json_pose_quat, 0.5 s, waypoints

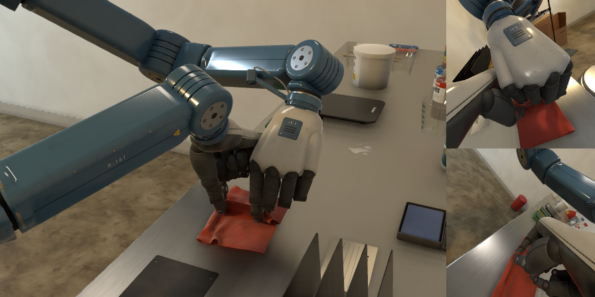R 663 221 25, 12 3 -99, -25 97 -1, 0, tips 21 57 175, 23 77 177, 9 64 89, -14 61 80, -31 59 72. L 742 226 23, -13 -6 -99, -10 99 -4, 0, tips 16 -58 174, 23 -77 177, 10 -64 89, -15 -61 80, -31 -59 72. Camera 1021 -496 530, -40 80 -44, 90 44 -1
{"right": {"position": [0.663, 0.221, 0.025], "rotation": [0.062, -0.126, 0.990, 0.005], "gripper": 0.000, "thumb": [0.021, 0.057, 0.175], "index": [0.023, 0.077, 0.177], "middle": [0.009, 0.064, 0.089], "ring": [-0.014, 0.061, 0.080], "little": [-0.031, 0.059, 0.072]}, "left": {"position": [0.742, 0.226, 0.023], "rotation": [0.065, 0.049, -0.996, 0.025], "gripper": 0.000, "thumb": [0.016, -0.058, 0.174], "index": [0.023, -0.077, 0.177], "middle": [0.010, -0.064, 0.089], "ring": [-0.015, -0.061, 0.080], "little": [-0.031, -0.059, 0.072]}}

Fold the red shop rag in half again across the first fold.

{"right": {"position": [0.662, 0.221, 0.015], "rotation": [0.068, -0.124, 0.990, 0.001], "thumb": [0.026, 0.089, 0.161], "index": [0.030, 0.046, 0.161], "middle": [0.009, 0.063, 0.089], "ring": [-0.014, 0.061, 0.079], "little": [-0.030, 0.059, 0.072]}, "left": {"position": [0.742, 0.225, 0.013], "rotation": [0.063, 0.049, -0.996, 0.025], "thumb": [0.025, -0.089, 0.161], "index": [0.030, -0.046, 0.162], "middle": [0.009, -0.063, 0.089], "ring": [-0.015, -0.061, 0.079], "little": [-0.030, -0.059, 0.073]}}
